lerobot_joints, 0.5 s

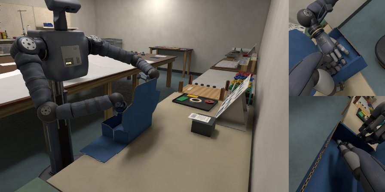R joints 35 11 -51 85 55 -72 -39, 469 50 814, 0 -4 -100, 6 100 -4, 29, tips 56 104 75, 27 144 97, 4 151 104, -18 145 97, -39 120 89. L joints 55 53 -69 95 103 -63 -62, 483 185 892, 1 -3 -100, 2 100 -3, 29, tips 15 -24 125, 21 -68 126, 4 -67 124, -12 -71 122, -27 -72 110. Torso joints 733. Base. Camera 1035 -721 1347, -48 81 -34, 85 52 3
{"right_j1.pos": 35.4, "right_j2.pos": 10.7, "right_j3.pos": -50.9, "right_j4.pos": 84.7, "right_j5.pos": 55.3, "right_j6.pos": -72.4, "right_j7.pos": -39.4, "right_grip.pos": 30, "right_thumb_x.pos": 56.0, "right_thumb_y.pos": 103.5, "right_thumb_z.pos": 74.6, "right_index_x.pos": 26.8, "right_index_y.pos": 143.6, "right_index_z.pos": 96.7, "right_middle_x.pos": 4.0, "right_middle_y.pos": 151.4, "right_middle_z.pos": 104.4, "right_ring_x.pos": -17.7, "right_ring_y.pos": 144.8, "right_ring_z.pos": 97.5, "right_little_x.pos": -39.4, "right_little_y.pos": 120.3, "right_little_z.pos": 88.5, "left_j1.pos": 55.3, "left_j2.pos": 52.6, "left_j3.pos": -68.6, "left_j4.pos": 94.7, "left_j5.pos": 102.7, "left_j6.pos": -62.5, "left_j7.pos": -62.0, "left_grip.pos": 30, "left_thumb_x.pos": 14.7, "left_thumb_y.pos": -24.0, "left_thumb_z.pos": 124.6, "left_index_x.pos": 20.8, "left_index_y.pos": -68.1, "left_index_z.pos": 125.6, "left_middle_x.pos": 4.0, "left_middle_y.pos": -67.3, "left_middle_z.pos": 123.9, "left_ring_x.pos": -12.0, "left_ring_y.pos": -70.7, "left_ring_z.pos": 122.0, "left_little_x.pos": -27.4, "left_little_y.pos": -72.1, "left_little_z.pos": 109.5, "t1.pos": 733.0, "forward.pos": 0.0, "left.pos": 0.0, "turn_left.pos": 0.0}

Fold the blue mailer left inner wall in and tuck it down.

{"right_j1.pos": 35.9, "right_j2.pos": 9.8, "right_j3.pos": -51.1, "right_j4.pos": 82.6, "right_j5.pos": 55.4, "right_j6.pos": -72.1, "right_j7.pos": -40.2, "right_grip.pos": 31, "right_thumb_x.pos": 55.4, "right_thumb_y.pos": 103.5, "right_thumb_z.pos": 75.2, "right_index_x.pos": 26.6, "right_index_y.pos": 144.1, "right_index_z.pos": 96.4, "right_middle_x.pos": 4.5, "right_middle_y.pos": 154.2, "right_middle_z.pos": 100.4, "right_ring_x.pos": -17.6, "right_ring_y.pos": 144.4, "right_ring_z.pos": 97.2, "right_little_x.pos": -39.4, "right_little_y.pos": 122.9, "right_little_z.pos": 84.9, "left_j1.pos": 54.4, "left_j2.pos": 50.9, "left_j3.pos": -70.7, "left_j4.pos": 91.7, "left_j5.pos": 101.1, "left_j6.pos": -61.6, "left_j7.pos": -63.2, "left_grip.pos": 39, "left_thumb_x.pos": 14.6, "left_thumb_y.pos": -23.6, "left_thumb_z.pos": 124.7, "left_index_x.pos": 20.8, "left_index_y.pos": -72.0, "left_index_z.pos": 125.6, "left_middle_x.pos": 3.0, "left_middle_y.pos": -81.7, "left_middle_z.pos": 129.8, "left_ring_x.pos": -12.0, "left_ring_y.pos": -70.7, "left_ring_z.pos": 122.0, "left_little_x.pos": -27.6, "left_little_y.pos": -72.0, "left_little_z.pos": 109.5, "t1.pos": 731.5, "forward.pos": 0.0, "left.pos": 0.0, "turn_left.pos": 0.0}
